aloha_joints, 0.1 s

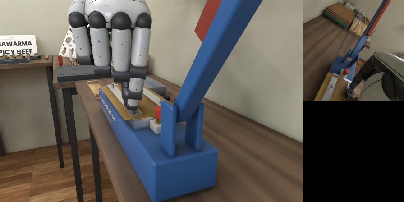R joints 4 1 95 -71 107 65, 517 -166 102, 1 0 -100, -17 -99 0, 10, tips 19 45 176, 22 88 178, 10 64 89, -14 61 80, -32 59 72. Torso joints 204. Base. Camera 411 -507 205, 37 88 -31, 92 -39 0
[0.068, 0.013, 1.663, -1.235, 1.864, 1.129, 0.07, 0.019, 0.045, 0.176, 0.022, 0.088, 0.178, 0.010, 0.064, 0.089, -0.014, 0.061, 0.080, -0.032, 0.059, 0.072, 0.204, 0.000, 0.000, 0.000]

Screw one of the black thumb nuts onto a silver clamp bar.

[0.068, 0.013, 1.662, -1.236, 1.865, 1.129, 0.13, 0.020, 0.038, 0.176, 0.021, 0.095, 0.178, 0.010, 0.062, 0.094, -0.014, 0.058, 0.083, -0.031, 0.057, 0.076, 0.204, 0.000, 0.000, 0.000]
